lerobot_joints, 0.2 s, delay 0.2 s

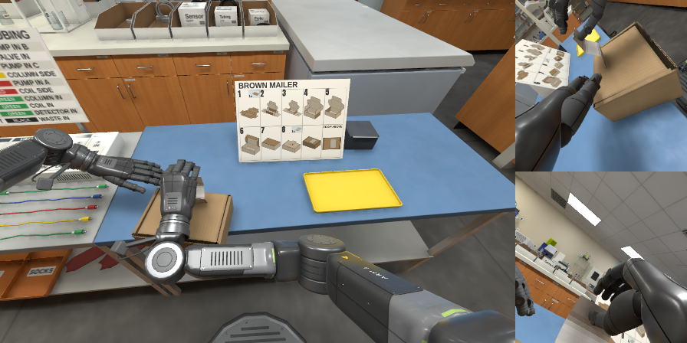R joints 44 -11 -86 88 122 91 -100, 455 175 987, 88 -1 -47, 47 0 88, 23, tips 14 27 125, 22 65 126, 4 65 125, -13 65 122, -27 67 109. L joints 79 57 -93 63 137 -73 -95, 492 351 881, 1 -14 -99, -6 99 -14, 29, tips 55 -104 75, 27 -143 96, 4 -153 103, -18 -145 98, -40 -123 85. Torso joints 308. Base. Head -3 46. Camera 87 -1 1398, 67 -4 -74, -5 -100 0
{"right_j1.pos": 43.7, "right_j2.pos": -10.8, "right_j3.pos": -85.6, "right_j4.pos": 87.8, "right_j5.pos": 122.2, "right_j6.pos": 91.3, "right_j7.pos": -99.7, "right_grip.pos": 24, "right_thumb_x.pos": 14.3, "right_thumb_y.pos": 27.2, "right_thumb_z.pos": 124.8, "right_index_x.pos": 21.6, "right_index_y.pos": 65.2, "right_index_z.pos": 125.7, "right_middle_x.pos": 3.8, "right_middle_y.pos": 64.8, "right_middle_z.pos": 125.5, "right_ring_x.pos": -12.5, "right_ring_y.pos": 65.1, "right_ring_z.pos": 121.6, "right_little_x.pos": -27.5, "right_little_y.pos": 67.2, "right_little_z.pos": 109.2, "left_j1.pos": 78.7, "left_j2.pos": 57.5, "left_j3.pos": -93.0, "left_j4.pos": 63.0, "left_j5.pos": 137.0, "left_j6.pos": -72.6, "left_j7.pos": -95.0, "left_grip.pos": 31, "left_thumb_x.pos": 55.2, "left_thumb_y.pos": -103.7, "left_thumb_z.pos": 74.5, "left_index_x.pos": 26.6, "left_index_y.pos": -143.3, "left_index_z.pos": 96.4, "left_middle_x.pos": 3.9, "left_middle_y.pos": -152.9, "left_middle_z.pos": 102.6, "left_ring_x.pos": -17.6, "left_ring_y.pos": -144.8, "left_ring_z.pos": 97.7, "left_little_x.pos": -39.9, "left_little_y.pos": -123.1, "left_little_z.pos": 84.9, "t1.pos": 308.2, "forward.pos": 0.0, "left.pos": 0.0, "turn_left.pos": 0.0, "pan.pos": -2.8, "tilt.pos": 45.9}

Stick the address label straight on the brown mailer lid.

{"right_j1.pos": 44.0, "right_j2.pos": -10.8, "right_j3.pos": -85.3, "right_j4.pos": 86.7, "right_j5.pos": 122.6, "right_j6.pos": 90.6, "right_j7.pos": -98.9, "right_grip.pos": 24, "right_thumb_x.pos": 15.4, "right_thumb_y.pos": 26.1, "right_thumb_z.pos": 124.9, "right_index_x.pos": 21.6, "right_index_y.pos": 65.9, "right_index_z.pos": 126.3, "right_middle_x.pos": 3.9, "right_middle_y.pos": 64.3, "right_middle_z.pos": 125.6, "right_ring_x.pos": -12.8, "right_ring_y.pos": 65.0, "right_ring_z.pos": 121.6, "right_little_x.pos": -27.5, "right_little_y.pos": 67.3, "right_little_z.pos": 109.2, "left_j1.pos": 78.7, "left_j2.pos": 57.5, "left_j3.pos": -93.1, "left_j4.pos": 63.1, "left_j5.pos": 137.0, "left_j6.pos": -72.5, "left_j7.pos": -95.0, "left_grip.pos": 30, "left_thumb_x.pos": 55.4, "left_thumb_y.pos": -103.4, "left_thumb_z.pos": 74.8, "left_index_x.pos": 26.7, "left_index_y.pos": -143.3, "left_index_z.pos": 96.4, "left_middle_x.pos": 4.0, "left_middle_y.pos": -152.3, "left_middle_z.pos": 103.2, "left_ring_x.pos": -17.4, "left_ring_y.pos": -145.2, "left_ring_z.pos": 97.2, "left_little_x.pos": -40.0, "left_little_y.pos": -123.4, "left_little_z.pos": 84.6, "t1.pos": 308.3, "forward.pos": 0.0, "left.pos": 0.0, "turn_left.pos": 0.0, "pan.pos": -3.0, "tilt.pos": 45.8}
